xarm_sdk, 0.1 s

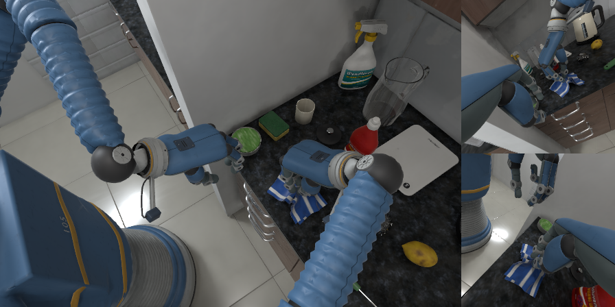R 755 -244 64, 0 0 -100, -14 99 0, 0, tips 27 61 199, 42 82 200, 13 83 200, -18 69 90. L 583 -116 148, 21 1 -98, -98 -3 -21, 36, tips 27 -44 198, 42 -106 199, 11 -106 200, -18 -65 106. Camera 488 -458 865, 17 46 -87, 85 -52 -10
right.set_servo_cartesian([755.4, -243.7, 63.9, 179.9, 0.2, -172.0])
right.set_gripper_position(0)
right.move_thumb(26.8, 61.1, 198.8)
right.move_index(42.3, 82.0, 199.6)
right.move_middle(12.6, 82.5, 200.1)
right.move_ring(-18.5, 68.6, 89.7)
left.set_servo_cartesian([582.8, -116.1, 147.7, -168.0, 0.1, -88.2])
left.set_gripper_position(197)
left.move_thumb(26.7, -44.2, 198.0)
left.move_index(42.1, -105.7, 199.5)
left.move_middle(10.8, -105.6, 199.8)
left.move_ring(-18.3, -64.8, 106.4)

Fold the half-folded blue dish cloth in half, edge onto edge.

right.set_servo_cartesian([755.1, -234.8, 100.4, 180.2, -0.1, -173.8])
right.move_thumb(30.2, 98.9, 183.8)
right.move_index(38.1, 66.1, 192.6)
right.move_middle(9.4, 65.4, 191.0)
right.move_ring(-18.4, 68.2, 90.3)
left.set_servo_cartesian([582.9, -116.1, 147.5, -168.0, 0.1, -88.2])
left.set_gripper_position(198)
left.move_thumb(26.6, -44.2, 198.0)
left.move_middle(10.7, -105.5, 199.7)
